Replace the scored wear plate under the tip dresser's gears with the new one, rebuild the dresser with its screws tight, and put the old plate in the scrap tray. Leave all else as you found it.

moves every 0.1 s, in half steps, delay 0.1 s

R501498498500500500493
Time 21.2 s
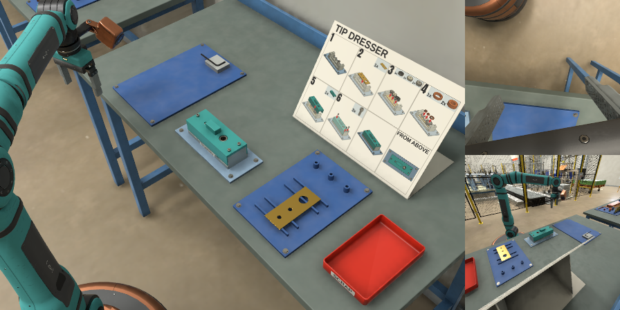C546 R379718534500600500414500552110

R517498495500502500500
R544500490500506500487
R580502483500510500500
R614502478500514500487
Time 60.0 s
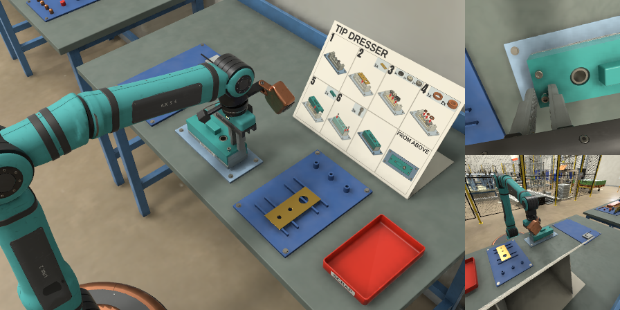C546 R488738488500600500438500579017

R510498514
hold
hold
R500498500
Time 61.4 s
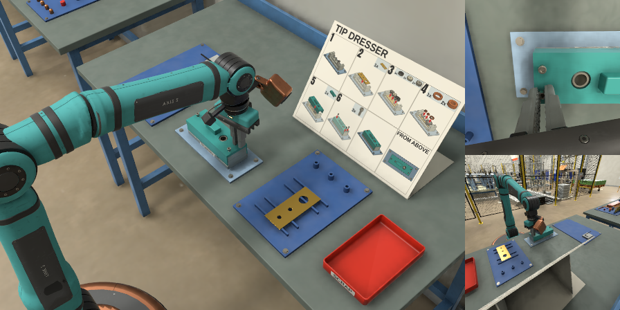C546 R489738490500600500418500557008

R498496499500354500500
R498496499500350500500
R498496499500350500500
R498496499500350500500
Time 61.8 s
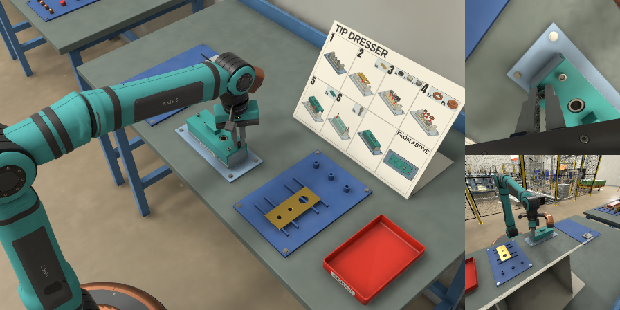C546 R489738490501600500402500481008

R498496499500350500500
R498496499499350502500
R498496499499350502500
R498496499499350502500
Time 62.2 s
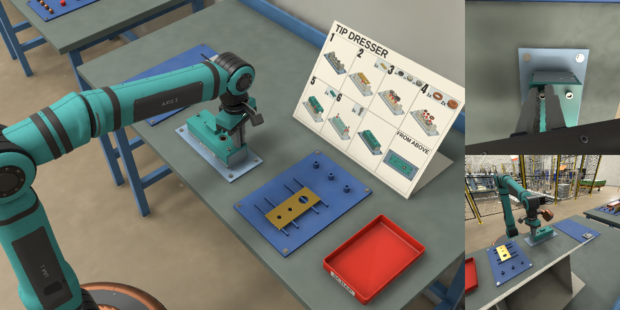C546 R489738490501600500447501415008

R498496499500350500500
R498496499500370500500
R498498499498412499500
hold
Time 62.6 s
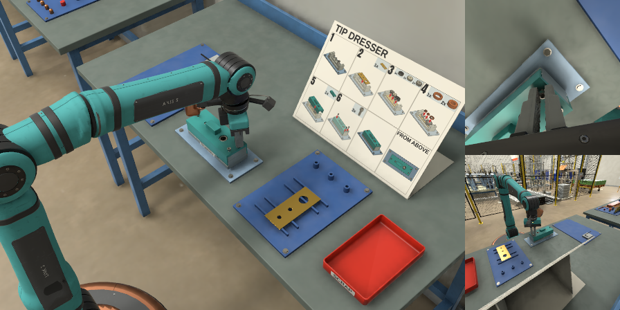C546 R489737490500600501521501402008

R498498499
hold
hold
hold
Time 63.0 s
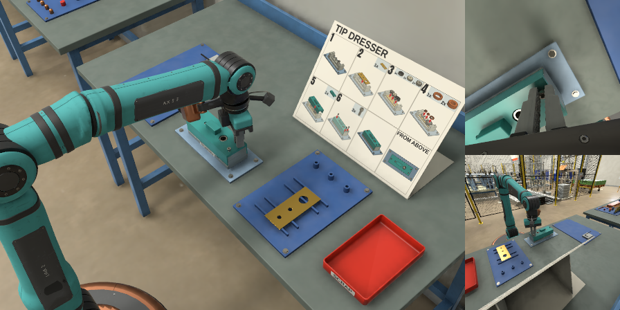C546 R489738490500600500533500406008

R498498499500500500510
R498498499500500500507
hold
hold
R496486499
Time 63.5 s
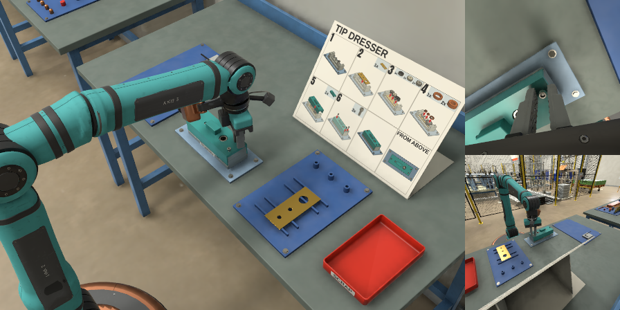C546 R489738490500600500533500406015

R496462499
R490440505500514500506
R474434519500544500500
R458444534500578500509
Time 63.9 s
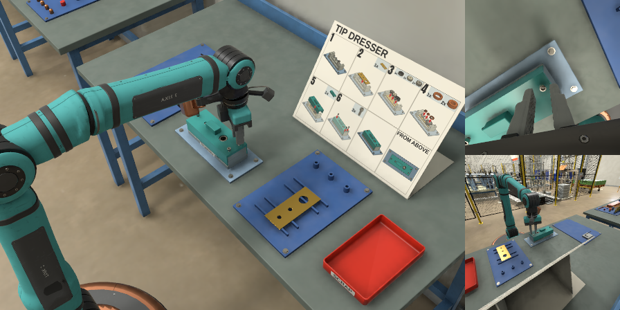C546 R489732491500600500530500405021

R446464545501604498500
R438482550501620498508
R435492553503626499500
R432496555502628501500
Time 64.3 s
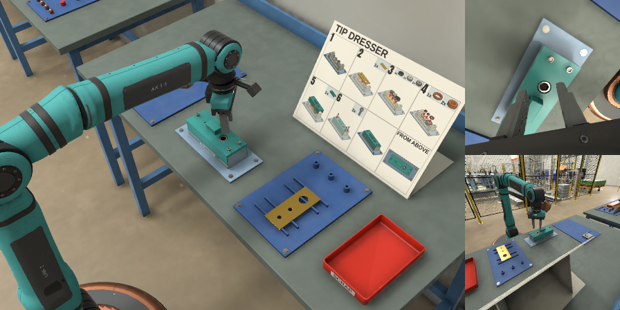C546 R481727498500600499476499403038

R441506547502612501500
R456522535502584501500
R471526522502552501500
R486518510502526501503
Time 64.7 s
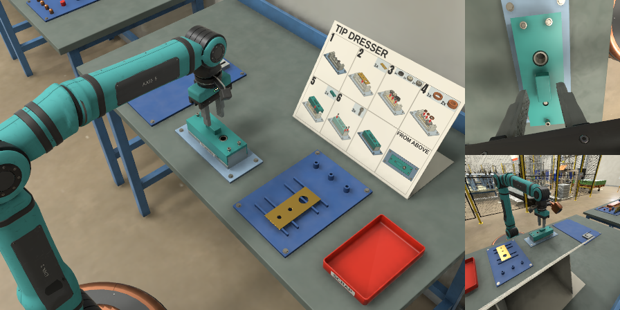C546 R473729505500600499427500432038

R492506504
hold
hold
hold
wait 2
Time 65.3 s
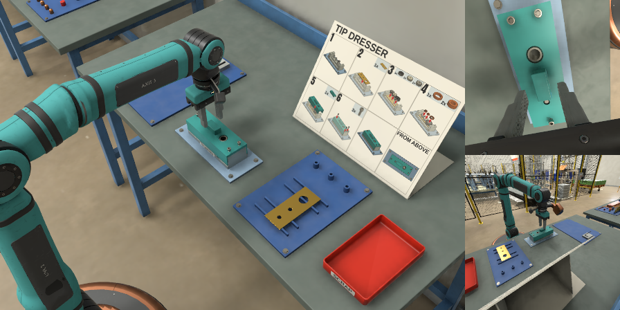C546 R471730506500600500422500438041

R498514499
R500530500
R500542500
R500542500
R498528499
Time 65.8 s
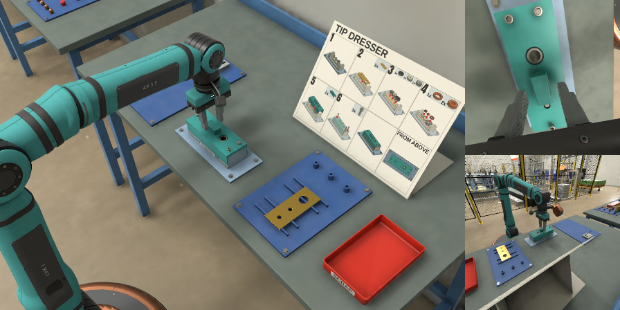C546 R471734506500600500422500438041

hold
hold
hold
R498498499501500498468
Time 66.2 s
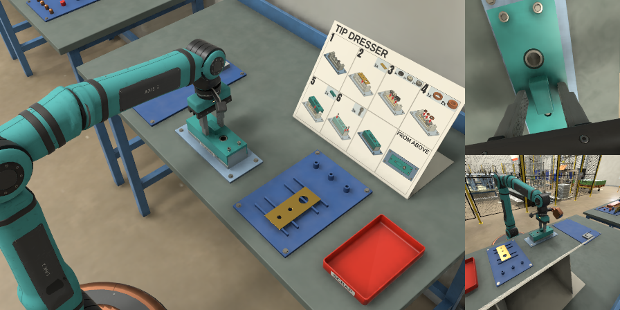C546 R471738506500600500422500438041

hold
hold
hold
hold
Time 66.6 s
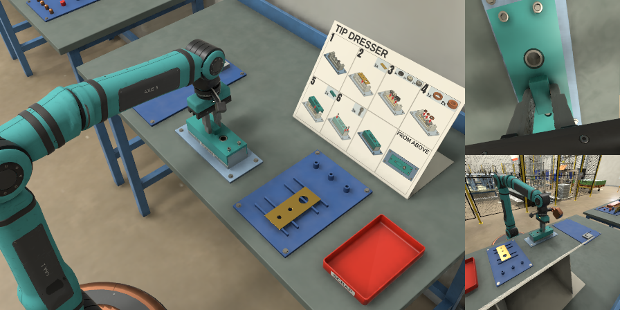C546 R471738506500600500422500438022

hold
R499480497
R499462497500500500500
R499444497
R498434499
R495426507
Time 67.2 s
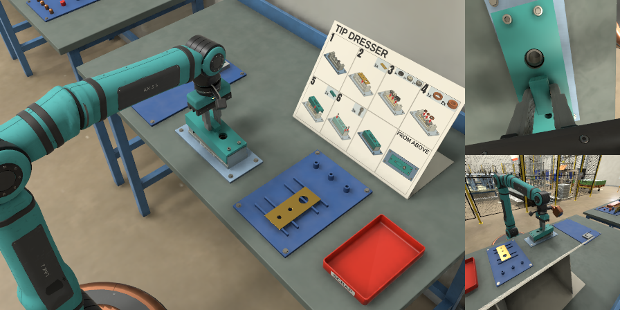C546 R472734506499600501422500438021

R489422526
R476430570
R463442616
R453454657
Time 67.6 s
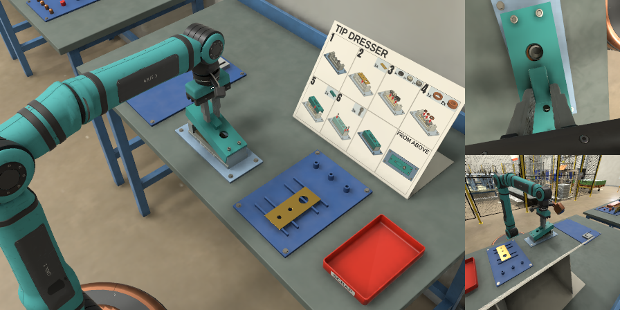C546 R471727508499600497421498439022

R453480672
R461498643
R472498592
hold
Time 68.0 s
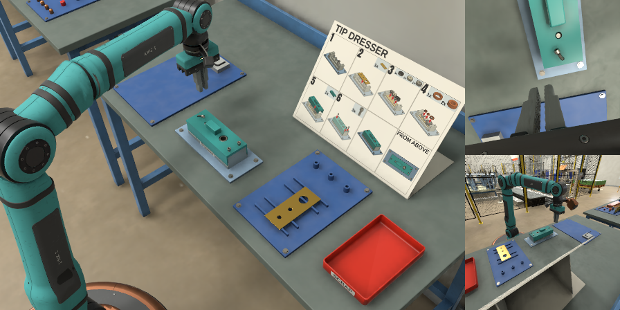C546 R464722534500600499422500438008

R493498514
hold
hold
R500506483514490513504
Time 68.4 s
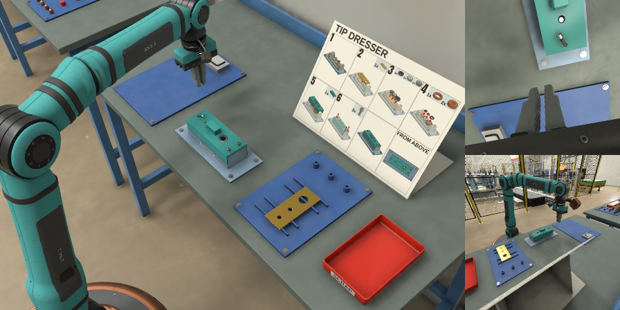C546 R463722537500600500422500438008

R501512466529478527507
R501518449543468540500
R499520442549464549503
R500520439550462556500
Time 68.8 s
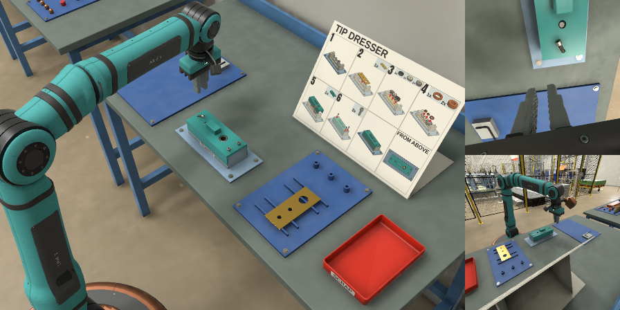C546 R463725532485598514430499429018

R498518438548462557500
R500516441542464555500
R499512449533468550500
R498506463522478535500
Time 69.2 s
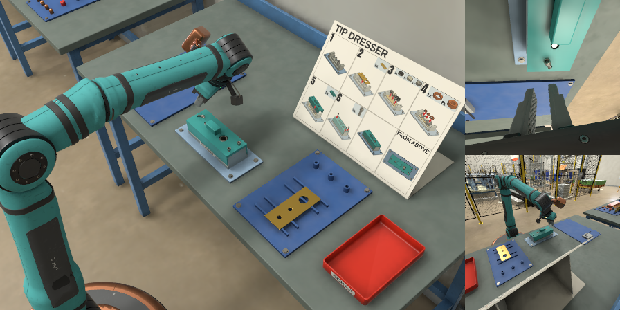C546 R463728523453583531446500416018

R498502480512488521503
hold
hold
hold
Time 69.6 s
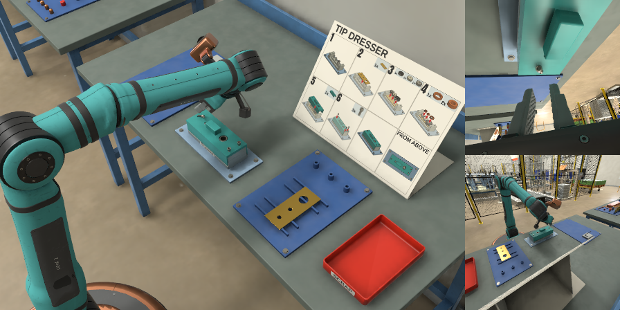C546 R463729520441574533452501412021

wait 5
R496498499
hold
hold
R496518499499500497500
R498536499
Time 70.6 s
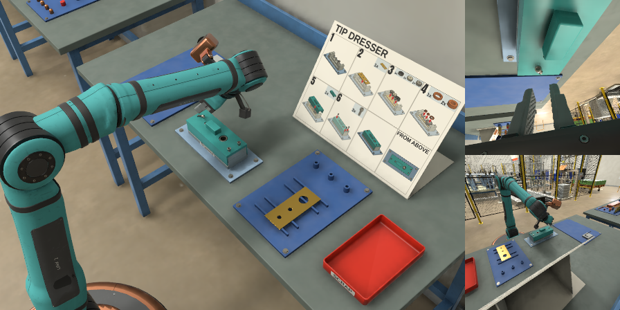C546 R463729520441574532452500412021

R498544499
R498538499
R498524499
hold
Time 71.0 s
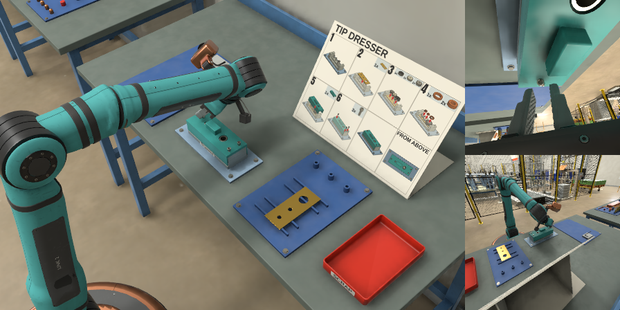C546 R463735520442575532452500412021

hold
hold
R496498499500500500479
hold
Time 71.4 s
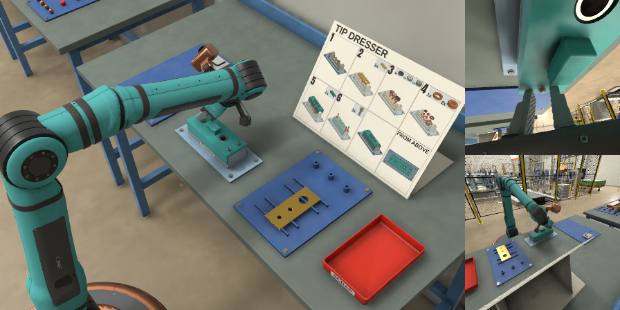C546 R463736520442575532452500412021

hold
hold
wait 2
R498488499496502492500
R498482499491506482500
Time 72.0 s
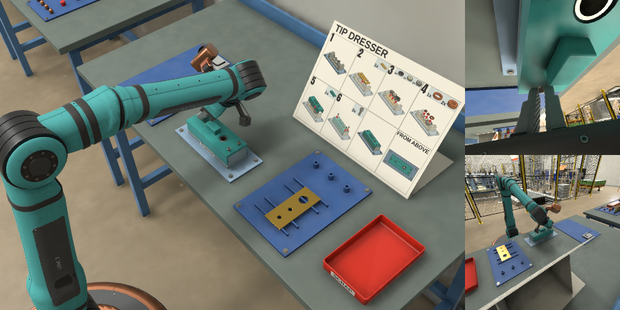C546 R462736520442575532452500412008

R496480499480512466500
R494484500469516449500
R491488501460520437500
R491490501456522432500
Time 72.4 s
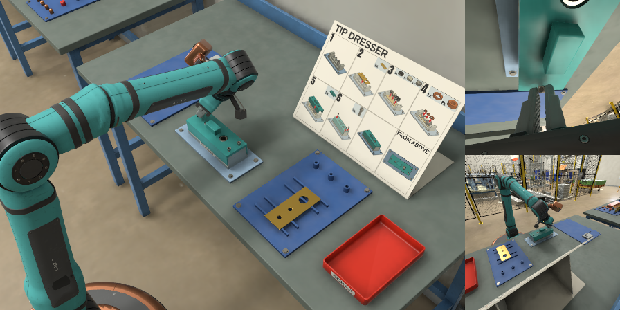C546 R462734520454585527448499415008

R490492503454524431500
R490492503452524432500
R492492506448524435500
R492492506446524437500
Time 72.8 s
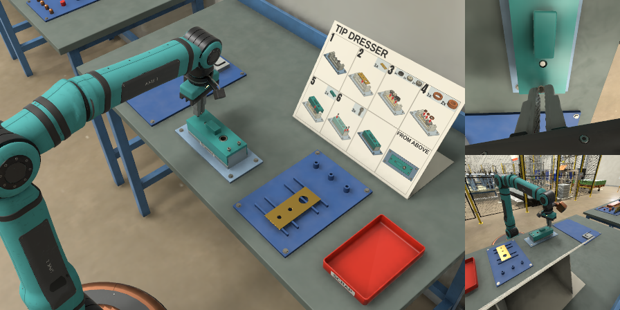C546 R461734520490599507437499422008

R494494506445524438500
R492496506445522440500
R494500506446520447500
R494502504450518455500
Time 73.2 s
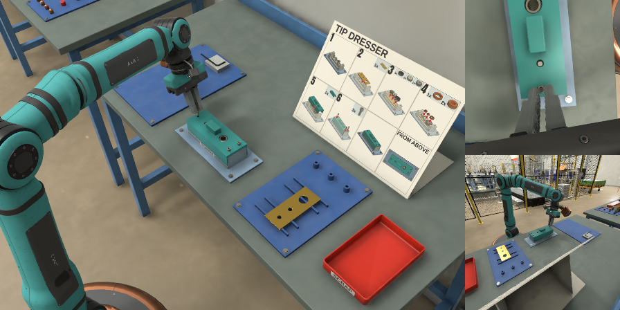C546 R460733521522595476427499431008

R495502502466514469500
R497500501481508483500
hold
hold
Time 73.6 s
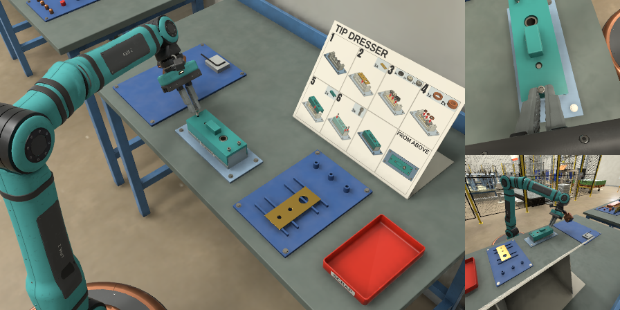C546 R459734522537581455422500438008

hold
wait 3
R501498496
hold
hold
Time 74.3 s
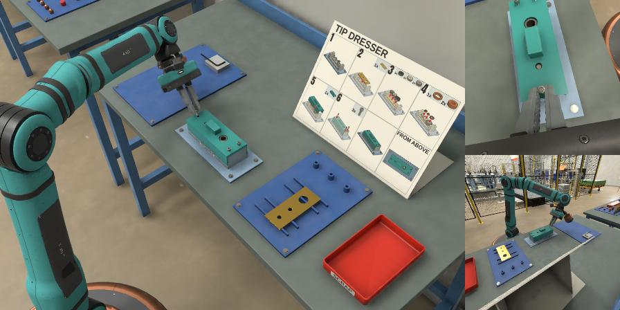C546 R459734522537580453421500438008

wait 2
R501500498
R501502496
R501506496
R501508496
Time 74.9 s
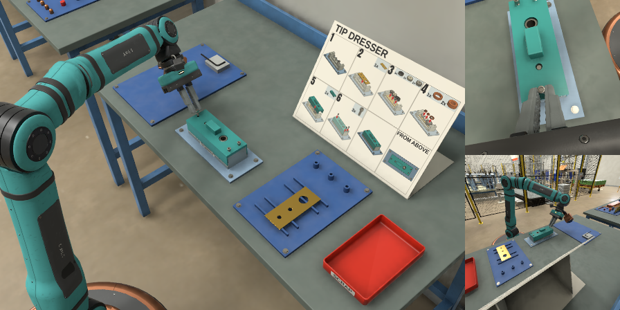C546 R459734521537580453421500438008

R501510498
R501510498
R499508497
R499504497
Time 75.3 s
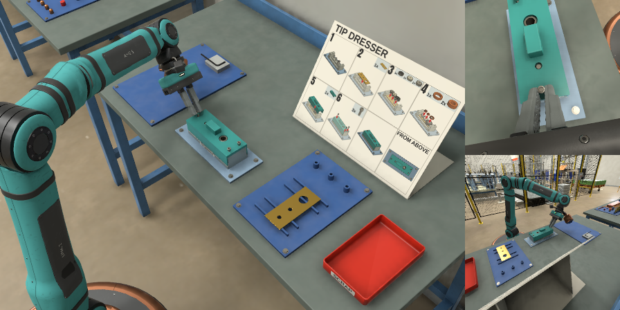C546 R460736521537580453421500438008

hold
hold
hold
R501498498500502500510
R501498498500502500507
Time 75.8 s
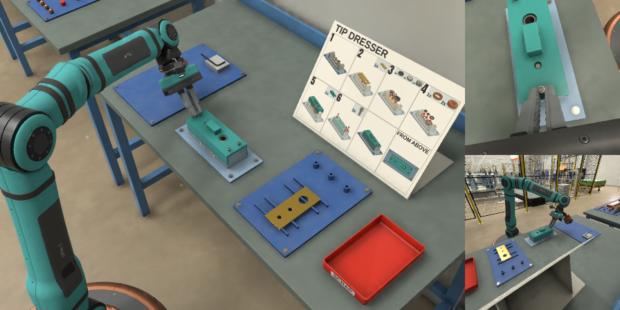C546 R459737521537580453421500438008

hold
hold
R495488502
R490468511
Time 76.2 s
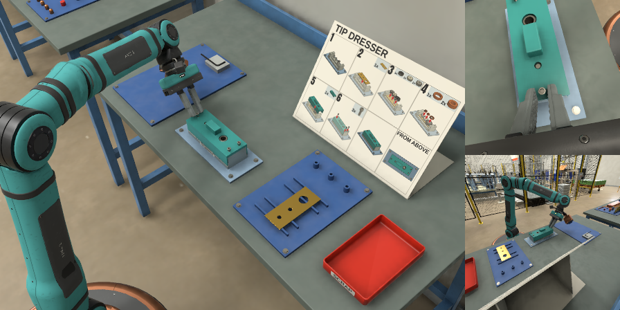C546 R460737521537580453421500439015

R490454505504516501500
R496450488509544505500
R506462464514582507500
R516478448521614507500
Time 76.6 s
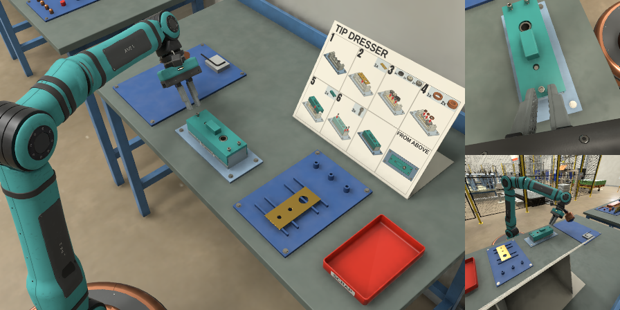C546 R458731521530582451414501449015

R523490440526636505503
R526496439529646502500
R527498440529648495500
R531498441527650490500
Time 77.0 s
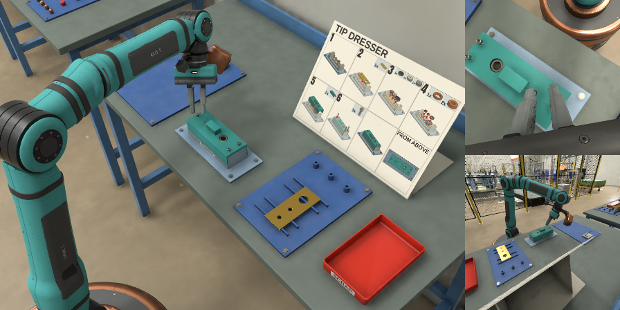C546 R462729513493590456402501518018

R534498444525650483500
R539498444520652479500
R543498445516650474500
R546498442510650472500
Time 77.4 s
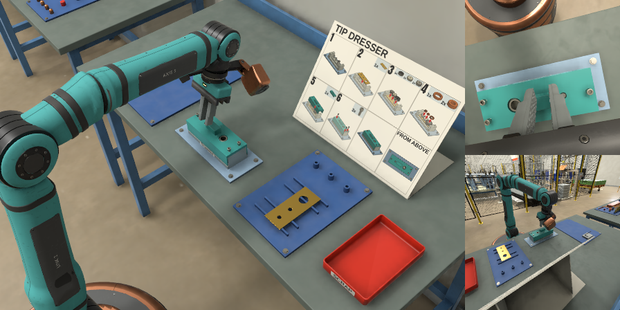C546 R468730504475595483447501585018

R548500441504650470500
R550498437500650470500
R550498435493650470500
R551498433486650472500
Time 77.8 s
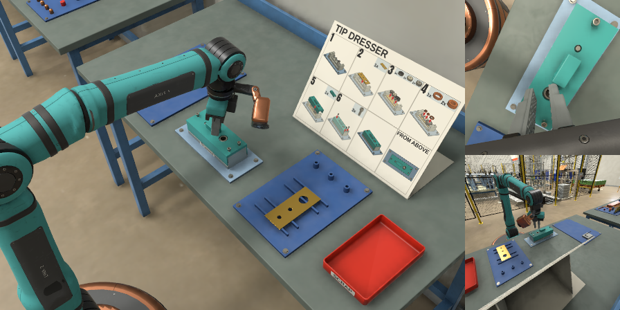C546 R475730494485599503526501596018

R545508439485632478500
R533526454486598485500
R519540471491558490500
R507544486
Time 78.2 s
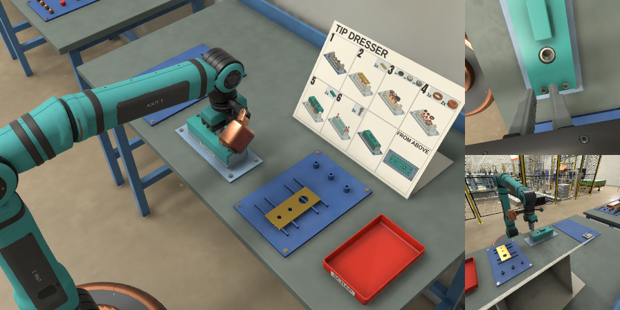C546 R482732486499600502581500558018

R502534494497510497500
R499520497
hold
hold
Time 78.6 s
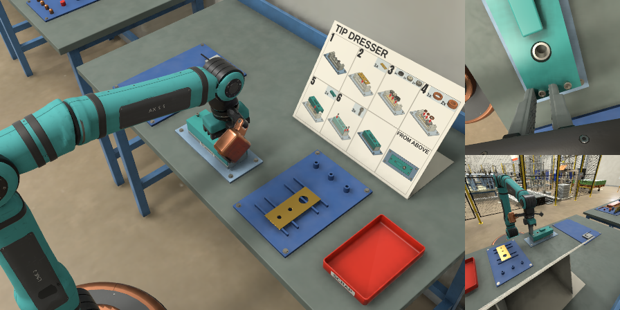C546 R483737485500600500586500552018

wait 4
R496498501
hold
hold
hold
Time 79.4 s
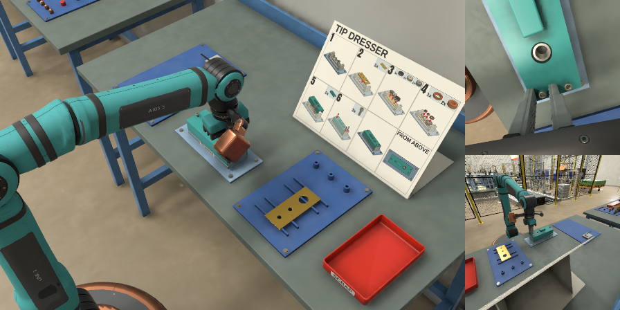C546 R483738485500600500586500552018

hold
R499498497500478500481
R499498497500452500500
R499496497500416500500
R499496497500386500500
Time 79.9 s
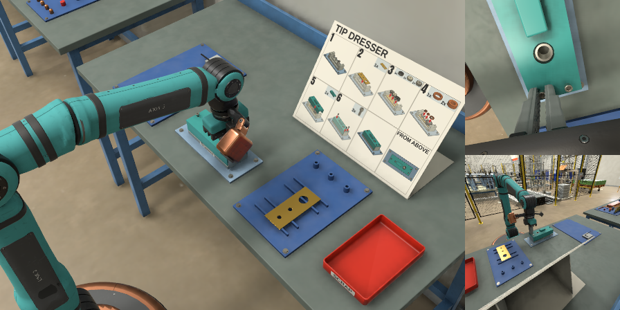C546 R483738485500600500581500559009

R499496497500366500500
R499496497500358500500
R499496497500356500500
R499496497500354500500
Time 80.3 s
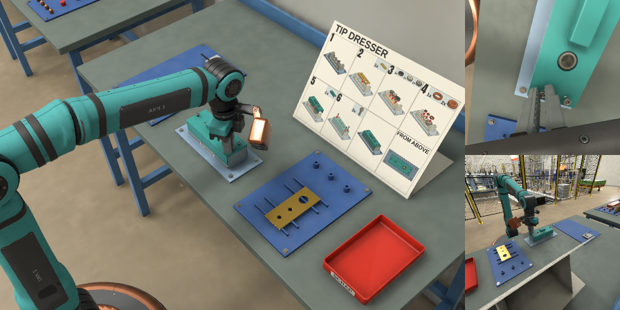C546 R483738485500600500528500596009

R499496497501354498500
R499496497501352498500
R498496499500352500500
R498496499500352500500
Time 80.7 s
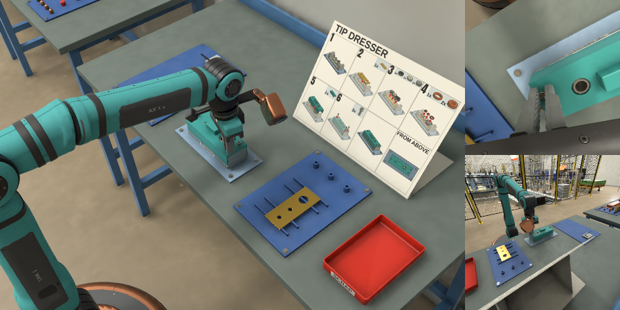C546 R483738485500600500451500587009

R498496499500354500500
R499496497500354500500
R499496497500354500500
R499496497500354500500
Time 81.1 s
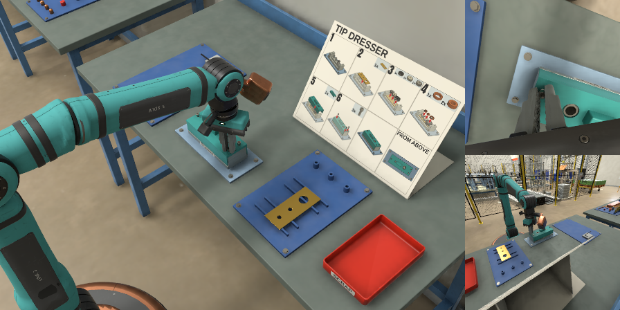C546 R483738485500600500403501525009

R499494497500354500500
R498494499499362502500
R498494499499398502500
hold
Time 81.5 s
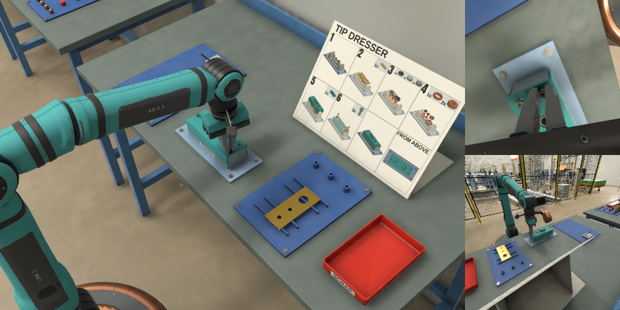C546 R483738485501600500414501448009

hold
R498494499500492500500
hold
hold
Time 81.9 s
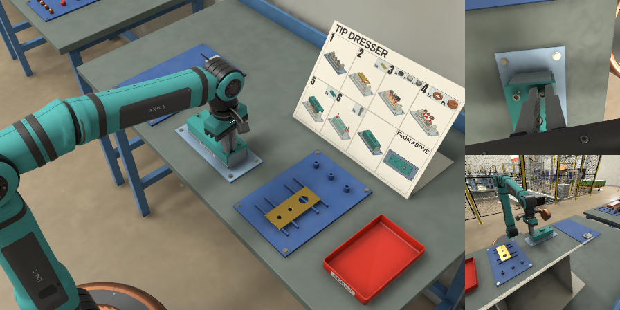C546 R483738485500600500430500429009

hold
R498496499500482500500
R498496499500460500500
R498496499500430500500
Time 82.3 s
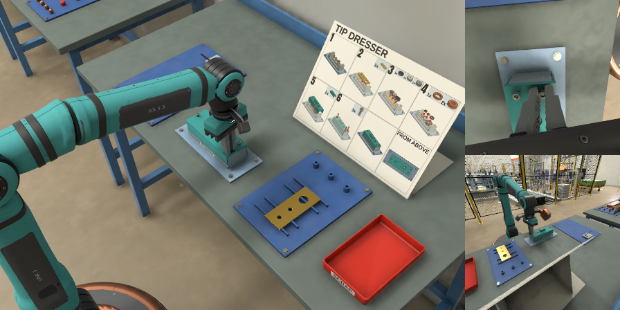C546 R483738485500600500433500425009

R498496499500408500500
R499496497500392500500
R499496497500384500500
R499498497498382499500
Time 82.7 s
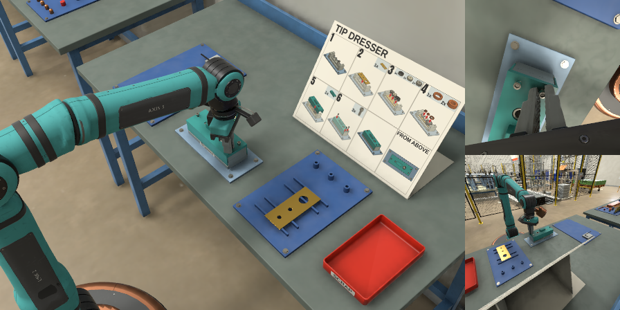C546 R483737485500600500477500403009

R498498499498386499500
R498498499498418499500
R498498499500452500500
hold
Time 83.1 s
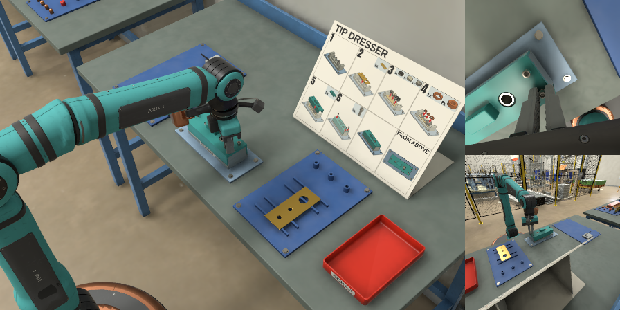C546 R483737485500600500532500405009

hold
hold
hold
R498498499500500500510
R498498499500500500507
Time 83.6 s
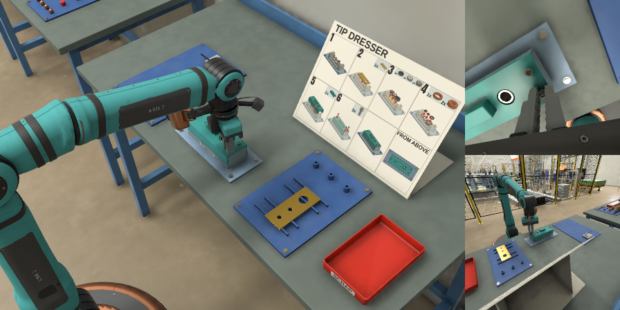C546 R483737485500600500537500407009

hold
hold
R496492499
R496470499
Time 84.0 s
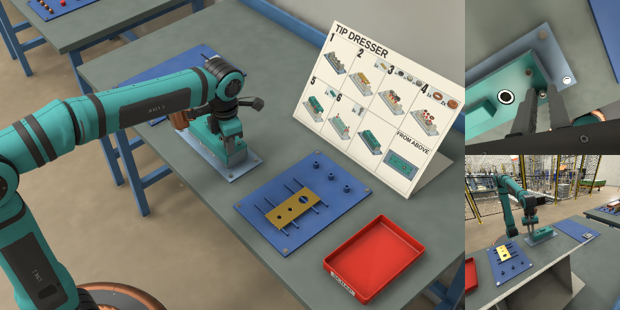C546 R483737485500600500537500407016

R496446501500506500506
R488436517500534500500
R478442539500568500508
R467460558500600500500
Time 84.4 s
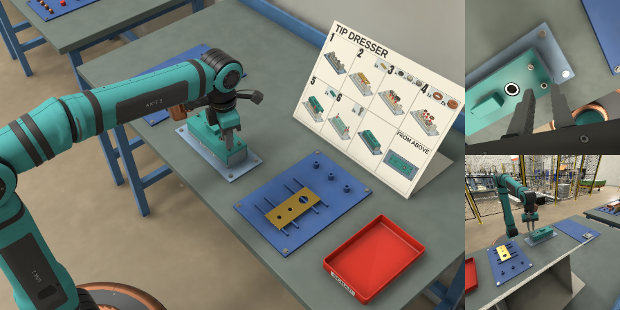C546 R482730486500600500529500404029

R463478570500618500508
R460490573500626500500
R458496572502630501500
R459502568502624501500
